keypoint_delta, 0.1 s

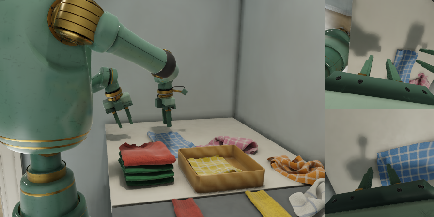R 23 369 1250, 7 100 3, 32 0 -95, 38. L -154 352 1184, 29 94 17, 93 -32 20, 36. Base. Camera 1222, 0 24 97, 100 -1 0

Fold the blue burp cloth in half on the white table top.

R488504496492500498492500498 B500500500
